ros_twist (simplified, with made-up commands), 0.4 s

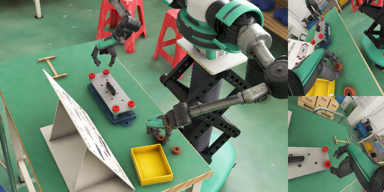R 434 -130 107, 0 0 -100, 80 -61 0, 36, tips 17 23 124, 24 74 125, 6 74 125, -10 41 61, -22 40 55. L 393 282 15, 0 0 -100, -20 98 0, 25, tips 15 -23 125, 24 -63 126, 7 -63 126, -10 -41 66, -22 -39 59. Base. Camera 996 1162 1053, -40 -67 -62, -88 48 5

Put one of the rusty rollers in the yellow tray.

right_twist: {linear: {x: 0.005, y: -0.138, z: 0.085}, angular: {x: 0.00, y: 0.00, z: 0.49}}
right_gripper: {position: 0.036}
right_thumb: {thumb_x: 0.000, thumb_y: 0.000, thumb_z: 0.000}
right_index: {index_x: 0.000, index_y: -0.003, index_z: 0.001}
right_middle: {middle_x: 0.000, middle_y: 0.000, middle_z: 0.000}
right_ring: {ring_x: 0.000, ring_y: 0.001, ring_z: 0.006}
right_little: {little_x: -0.001, little_y: 0.000, little_z: 0.006}
left_twist: {linear: {x: -0.001, y: 0.000, z: 0.001}, angular: {x: 0.00, y: 0.00, z: 0.00}}
left_gripper: {position: 0.008}
left_thumb: {thumb_x: 0.001, thumb_y: -0.030, thumb_z: -0.007}
left_index: {index_x: -0.002, index_y: 0.006, index_z: -0.004}
left_middle: {middle_x: -0.002, middle_y: 0.005, middle_z: -0.004}
left_ring: {ring_x: 0.000, ring_y: 0.000, ring_z: -0.006}
left_little: {little_x: 0.001, little_y: -0.003, little_z: -0.005}
cmd_vel: {linear: {x: 0.000, y: 0.001}, angular: {z: 0.002}}
